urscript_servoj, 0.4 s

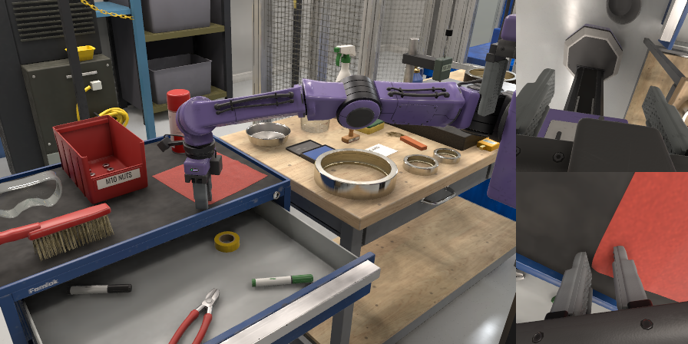R joints 103 26 -31 23 52 -97 -141, 591 -585 136, -3 -3 -100, -72 -69 5, 25. L joints 144 6 74 66 94 133 -170, 423 -14 474, 0 0 -100, 0 -100 0, 94. Torso joints 762. Camera 1040 225 683, -53 -71 -46, -80 60 0
servoj([1.7908, 0.4610, -0.5478, 0.3952, 0.9150, -1.6988, -2.4551]) # right
rq_move(186) # right
servoj([2.5176, 0.1066, 1.2971, 1.1492, 1.6332, 2.3217, -2.9621]) # left
rq_move(0) # left
set_torso([0.762])

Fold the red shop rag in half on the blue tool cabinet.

servoj([1.8121, 0.4618, -0.5609, 0.4457, 0.9013, -1.6631, -2.4944]) # right
rq_move(233) # right
servoj([2.5160, 0.1007, 1.2945, 1.1404, 1.6322, 2.3246, -2.9677]) # left
